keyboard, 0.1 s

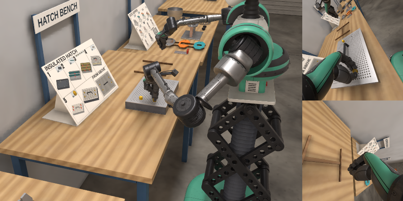R 85 694 1940, 23 93 30, -68 -7 73, 0, tips 15 48 122, 24 51 126, 5 46 123, -10 43 56, -22 42 51. L 29 767 1432, 1 100 0, -1 0 -100, 9, tips 15 -35 124, 24 -58 126, 6 -60 126, -10 -40 61, -21 -39 56. Base. Camera 831, 1 48 88, 100 -1 0

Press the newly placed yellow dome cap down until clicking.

L> a1 r3 w1 x7
